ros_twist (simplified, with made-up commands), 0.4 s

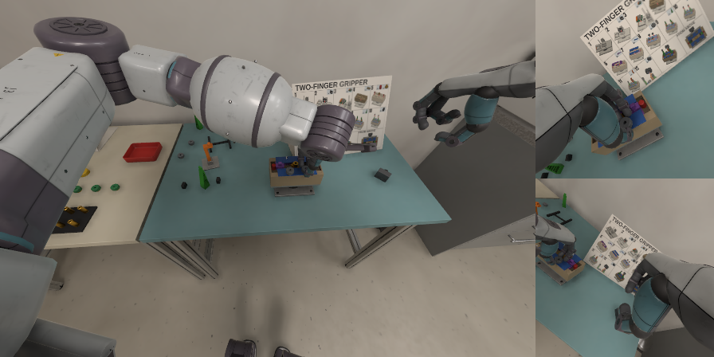R 614 -298 299, 0 0 -100, 90 43 0, 13, tips 24 34 133, 26 82 135, 9 54 93. L 615 -37 133, 2 0 -100, -97 -24 -2, 22, tips 21 -37 153, 34 -80 154, 9 -79 154. Base. Head 11 51. Camera 203 13 559, 62 12 -77, 18 -98 0

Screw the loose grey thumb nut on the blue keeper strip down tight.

right_twist: {linear: {x: 0.000, y: 0.000, z: 0.000}, angular: {x: 0.00, y: 0.00, z: 0.00}}
right_gripper: {position: 0.014}
right_thumb: {thumb_x: 0.000, thumb_y: 0.000, thumb_z: 0.000}
right_index: {index_x: 0.000, index_y: 0.000, index_z: 0.000}
right_middle: {middle_x: 0.000, middle_y: 0.000, middle_z: 0.000}
left_twist: {linear: {x: -0.002, y: 0.002, z: 0.000}, angular: {x: 0.02, y: 0.00, z: -1.42}}
left_gripper: {position: 0.021}
left_thumb: {thumb_x: 0.000, thumb_y: 0.007, thumb_z: 0.000}
left_index: {index_x: 0.000, index_y: 0.012, index_z: 0.003}
left_middle: {middle_x: 0.002, middle_y: -0.005, middle_z: 0.000}
cmd_vel: {linear: {x: 0.000, y: 0.000}, angular: {z: 0.000}}
head: {pan: 0.00, tilt: 0.00}
